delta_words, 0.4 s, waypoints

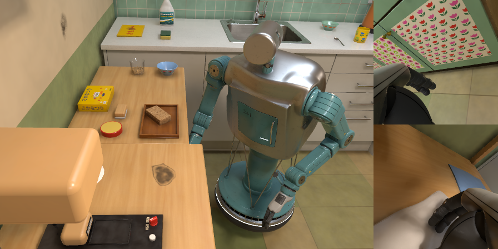R -79 1198 1110, -2 100 1, -72 -2 69, 38, tips 16 20 125, 23 74 125, 6 74 125. L 417 1071 813, 0 100 0, 68 0 73, 96, tips 15 12 123, 21 -106 124, 4 -106 125. Camera 1519, 2 58 82, 100 -3 0

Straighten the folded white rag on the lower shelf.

R right 9 down 3 away 4 cw 10 open 6t501497500i501501501m500501500 L right 0 tipaway 0
